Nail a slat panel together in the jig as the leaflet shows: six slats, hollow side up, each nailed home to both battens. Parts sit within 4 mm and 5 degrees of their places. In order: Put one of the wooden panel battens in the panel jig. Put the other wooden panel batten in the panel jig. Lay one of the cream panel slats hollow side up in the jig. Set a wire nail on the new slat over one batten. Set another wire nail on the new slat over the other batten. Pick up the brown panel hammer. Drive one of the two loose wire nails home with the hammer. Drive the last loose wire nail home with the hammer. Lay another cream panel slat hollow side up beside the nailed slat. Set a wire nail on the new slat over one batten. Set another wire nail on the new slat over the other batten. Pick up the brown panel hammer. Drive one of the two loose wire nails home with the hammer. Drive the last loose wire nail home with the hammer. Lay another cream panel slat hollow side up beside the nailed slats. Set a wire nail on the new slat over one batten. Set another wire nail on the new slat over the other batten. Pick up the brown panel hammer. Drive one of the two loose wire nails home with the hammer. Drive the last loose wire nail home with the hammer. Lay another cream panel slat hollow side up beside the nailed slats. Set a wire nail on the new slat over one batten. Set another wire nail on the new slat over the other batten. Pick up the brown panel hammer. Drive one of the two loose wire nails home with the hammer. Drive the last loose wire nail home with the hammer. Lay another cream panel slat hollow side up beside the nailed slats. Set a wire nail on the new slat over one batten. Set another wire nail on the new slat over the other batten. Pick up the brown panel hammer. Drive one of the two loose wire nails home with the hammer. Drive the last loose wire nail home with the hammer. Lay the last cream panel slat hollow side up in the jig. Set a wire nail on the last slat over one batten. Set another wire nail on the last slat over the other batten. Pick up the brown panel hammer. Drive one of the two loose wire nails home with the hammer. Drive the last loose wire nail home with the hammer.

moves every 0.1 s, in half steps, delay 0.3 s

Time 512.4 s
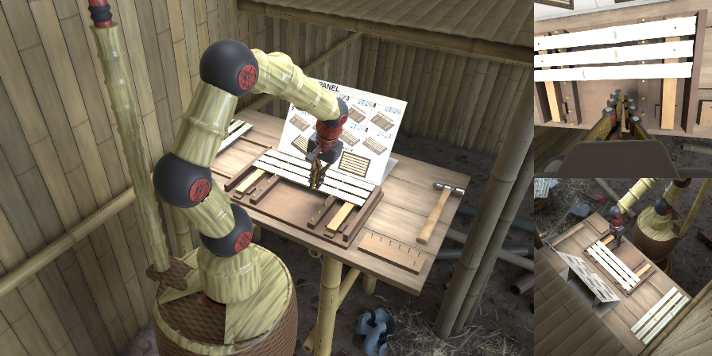C538 R536709517493598517583515446002e481583441

R426496581
R426498581501500501500
R426498581500500500500
R426498581500500500500
R430498577501500499500
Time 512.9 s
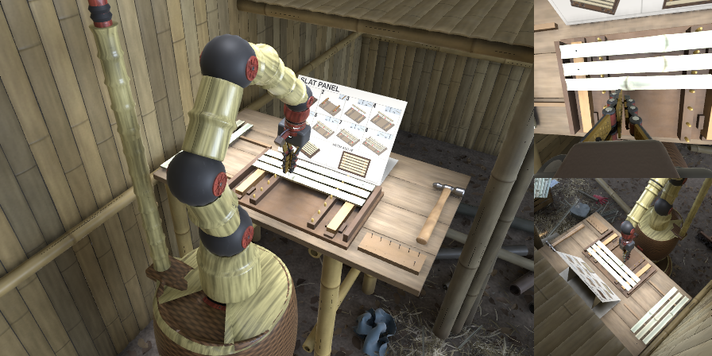C538 R518709537495599516583513445002e481583448

R438502568
R457512545
R480520522501500501500
R495514506
R500504500
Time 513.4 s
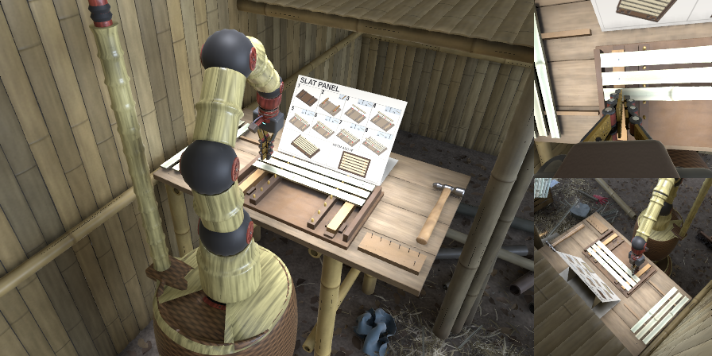C538 R497710559497599515583511445002e480585460

hold
hold
hold
hold
hold
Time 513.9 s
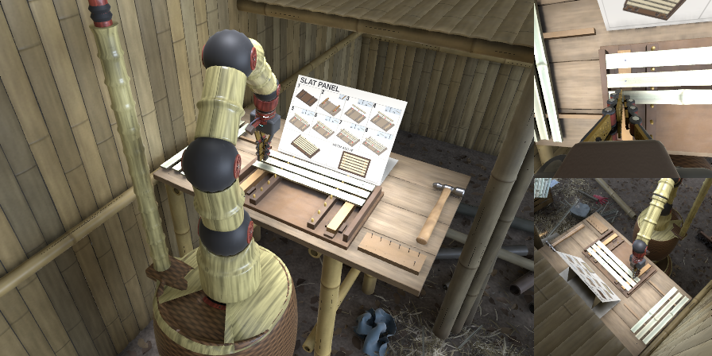C538 R496712561496599515583512445002e480586464

hold
hold
R502496494
hold
Re500520497
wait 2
R503502500499500504500
R503506503499500507500
